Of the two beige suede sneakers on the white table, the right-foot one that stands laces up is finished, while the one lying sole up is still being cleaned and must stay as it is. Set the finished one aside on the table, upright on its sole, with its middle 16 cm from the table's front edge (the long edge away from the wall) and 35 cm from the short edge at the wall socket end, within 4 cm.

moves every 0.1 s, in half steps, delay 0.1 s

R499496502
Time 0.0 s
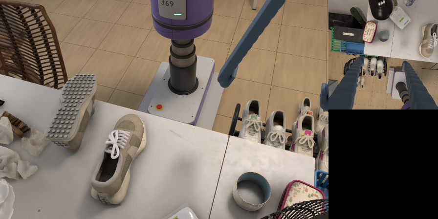C553 R555615345500600500407500536190e532449432

R497498501
R491498500
R480498500
R470496499500500500497
R460494497
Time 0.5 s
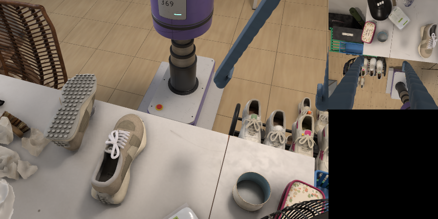C553 R552615344500600500407500536188e531449432

R452494493
R444494492500498500500
R435492492499498502495
R428494493
R424498493499498502497
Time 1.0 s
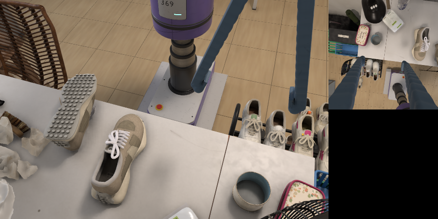C553 R537614342501600500406501535182e524448431

R416500491
R412500494501500503496
R413500492501500503500
R413502488499498502496
R413504488
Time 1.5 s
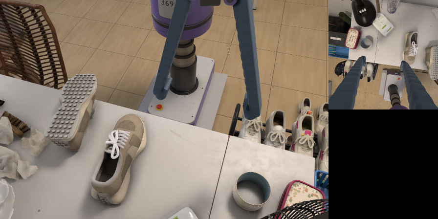C553 R511615339501600500406501533171e510449429

R416502491498498504496
R417502492
R418506495498498504496
R421510494
R426512492501498503496
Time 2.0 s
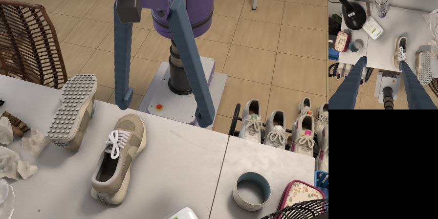C553 R488617337501600500405501532163e498452427

R431512492
R433514493498498504496
R438514495
R447514495499498502496
R452514493
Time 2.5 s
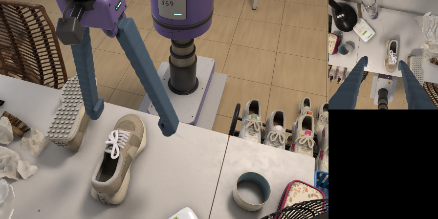C553 R471622334501600500405501530152e489457423

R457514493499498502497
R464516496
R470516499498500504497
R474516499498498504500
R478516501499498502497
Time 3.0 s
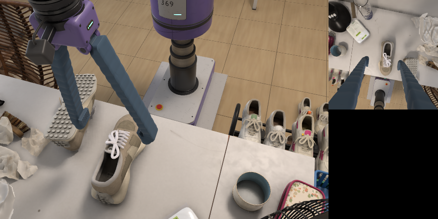C553 R462627333500600500404500529146e485460420

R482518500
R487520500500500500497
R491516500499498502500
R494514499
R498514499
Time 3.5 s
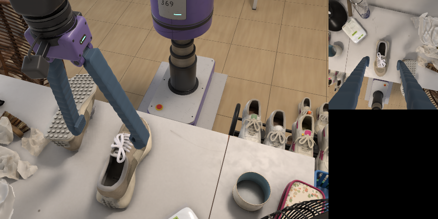C553 R457633333500600500404500527140e481464417

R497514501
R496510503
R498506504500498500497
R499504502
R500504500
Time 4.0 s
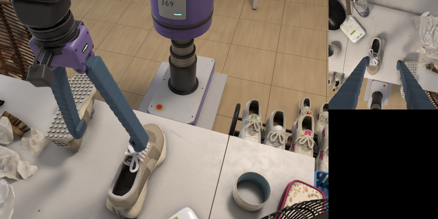C553 R456636333500600501404500527137e481466416

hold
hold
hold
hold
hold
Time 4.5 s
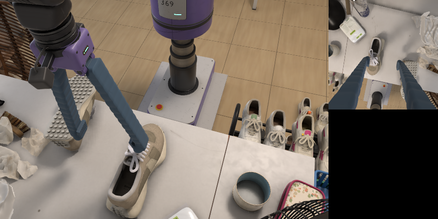C553 R456637332500600501404500527137e481466415

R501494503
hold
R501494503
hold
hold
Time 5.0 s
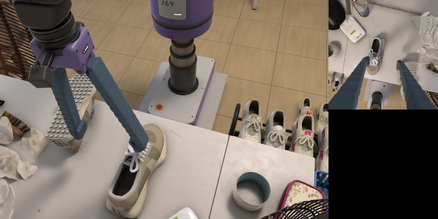C553 R457637333500600500404500527137e481466416

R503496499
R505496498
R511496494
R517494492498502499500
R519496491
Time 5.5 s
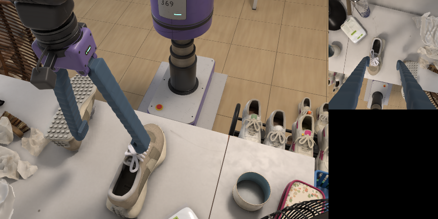C553 R458636331500600500404500527137e481466415

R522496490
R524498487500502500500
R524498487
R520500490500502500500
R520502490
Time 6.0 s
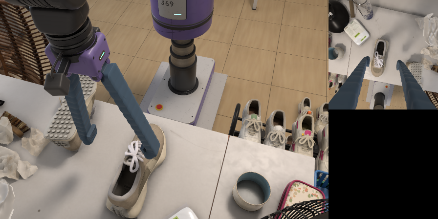C553 R465637328500600500404500529137e485467413

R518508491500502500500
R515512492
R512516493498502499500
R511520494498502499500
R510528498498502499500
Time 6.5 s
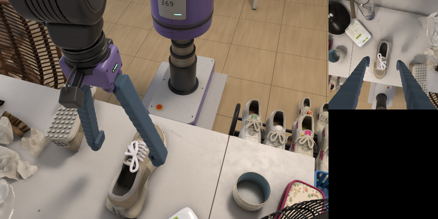C553 R468641325500600500405500531137e487471410

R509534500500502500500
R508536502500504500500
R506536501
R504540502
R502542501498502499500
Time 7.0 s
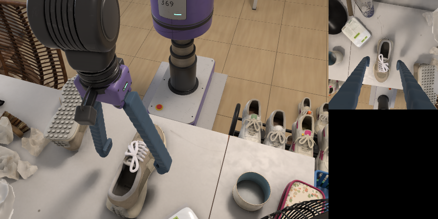C553 R470652325500600501405500533137e487476405

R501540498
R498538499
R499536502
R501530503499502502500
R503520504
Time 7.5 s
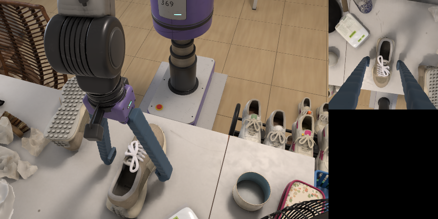C553 R470663324500600501406500534137e486483401

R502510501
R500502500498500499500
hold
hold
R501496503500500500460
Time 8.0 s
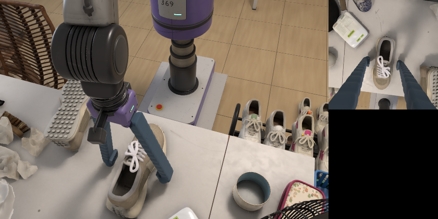C553 R470665324500600500406500534137e486483400

R501496503500500500460
R502496501500500500460
R500496500500500500460
R499496502500500500460
R499496502500500500490
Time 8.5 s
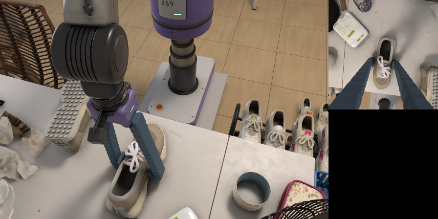C553 R470665324500600500406500534084e486483400

R499498502499500502490
R501500503499500502490
R501500503500500500490
R501500503502500501490
hold
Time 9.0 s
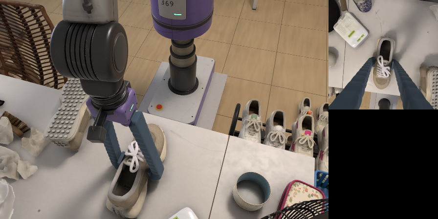C553 R470665324500600500406500534081e486483400

hold
R499502502498500499500
hold
hold
R499498502
